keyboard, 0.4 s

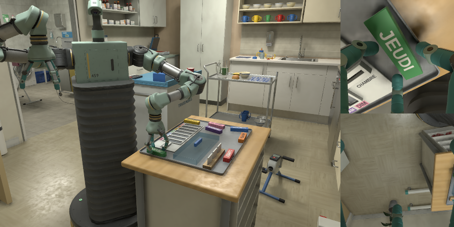R -489 192 967, 0 100 0, 93 0 37, 142, tips 0 -82 147, 71 41 147, -71 41 147. L -74 553 1129, -1 100 -1, -61 -2 -79, 58, tips 0 37 146, 32 -18 146, -32 -18 146. Base. Camera 584, 0 31 95, 100 0 0

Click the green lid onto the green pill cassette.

L> a3 r17 s16 k7 q1 j5 middle 1 0 0
